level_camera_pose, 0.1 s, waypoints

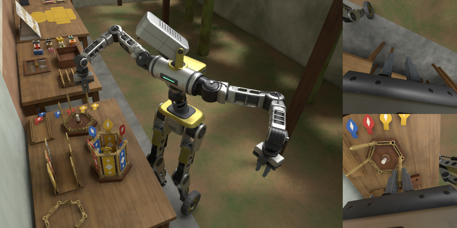R -482 977 1390, 0 100 0, 91 0 41, 11. L 431 891 732, 0 100 0, 59 0 -81, 27. Base. Camera 1233, 3 63 77, 100 -5 0
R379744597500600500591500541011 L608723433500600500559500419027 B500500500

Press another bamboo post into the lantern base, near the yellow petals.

R371746607500600500591500542000 L608723433499600499559500419027 B500500501
